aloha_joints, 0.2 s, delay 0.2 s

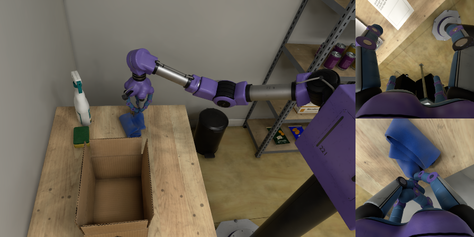R joints 49 31 57 81 -142 124, 667 -555 61, 0 8 -100, 10 -99 -8, 0, tips 0 22 145, 10 0 178, 0 -24 104, -11 0 179. L joints -1 137 118 -70 81 -93, 444 406 299, 0 0 -100, 0 -100 0, 195, tips 0 110 179, 110 0 179, 0 -110 179, -110 0 179. Camera 781 300 940, -24 -64 -73, -97 21 13
[-0.025, 2.393, 2.055, -1.224, 1.419, -1.629, 1.00, 0.000, 0.110, 0.179, 0.110, 0.000, 0.179, 0.000, -0.110, 0.179, -0.110, 0.000, 0.179, 0.849, 0.538, 0.992, 1.413, -2.482, 2.163, 0.00, 0.000, 0.022, 0.145, 0.010, 0.000, 0.178, 0.000, -0.024, 0.104, -0.011, 0.000, 0.179]

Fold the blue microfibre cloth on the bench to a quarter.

[-0.025, 2.394, 2.056, -1.224, 1.419, -1.629, 1.00, 0.000, 0.110, 0.179, 0.110, 0.000, 0.179, 0.000, -0.110, 0.179, -0.110, 0.000, 0.179, 0.940, 0.554, 0.999, 1.714, -2.741, 2.417, 0.00, 0.000, 0.028, 0.135, 0.005, 0.000, 0.176, 0.000, -0.025, 0.110, -0.006, 0.000, 0.176]
